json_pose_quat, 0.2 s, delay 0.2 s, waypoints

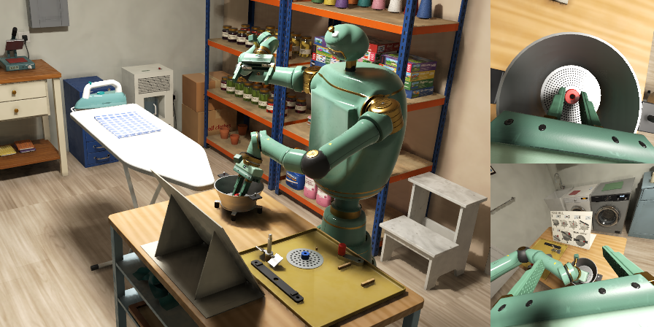R 411 -91 452, 58 67 -46, 73 -68 -7, 110. L 491 28 61, 39 8 -92, 20 -98 0, 27. Base. Camera 1212 1718 967, -37 -84 -39, -92 39 4
{"right": {"position": [0.411, -0.091, 0.452], "rotation": [0.235, -0.790, -0.322, -0.465], "gripper": 0.110}, "left": {"position": [0.491, 0.028, 0.061], "rotation": [0.022, -0.974, -0.096, -0.204], "gripper": 0.027}, "base": [0.000, 0.000, 0.000]}

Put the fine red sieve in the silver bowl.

{"right": {"position": [0.411, -0.090, 0.453], "rotation": [0.238, -0.790, -0.327, -0.461]}, "left": {"position": [0.491, 0.028, 0.051], "rotation": [0.022, -0.973, -0.099, -0.206], "gripper": 0.000}}
